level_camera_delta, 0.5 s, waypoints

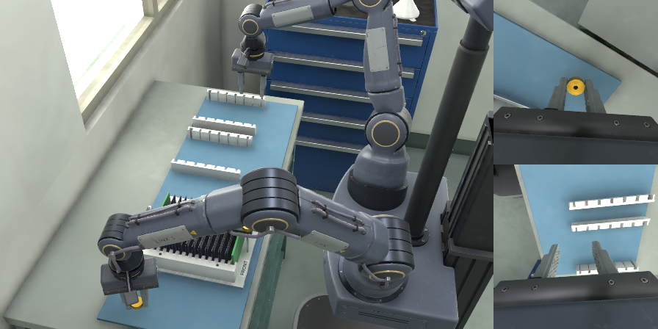R 20 877 1262, 0 100 0, -97 0 23, 50. L -235 991 625, 0 100 0, -98 0 -18, 25. Base. Camera 1058, 0 68 73, 100 0 0

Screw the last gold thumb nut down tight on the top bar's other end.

R500500501499500500500 L501413579500480500475 B500499500
